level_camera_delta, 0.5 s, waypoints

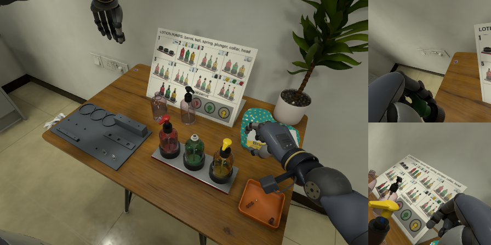R 178 447 357, -26 80 54, -12 -58 80, 21, tips 15 22 124, 15 72 125, 6 44 74, -10 41 66, -21 39 60. L -208 272 638, -1 100 0, 39 0 -92, 21, tips 16 -28 124, 21 -66 125, 5 -63 126, -12 -59 122, -27 -62 109. Base. Camera 604, -1 72 69, 100 1 0

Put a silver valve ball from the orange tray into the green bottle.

R533605395445503472501t500500500i499499500m500500500r500500499l500500499 L500500500500500500485t502481494i499515495m500504498r500500500 B500500500
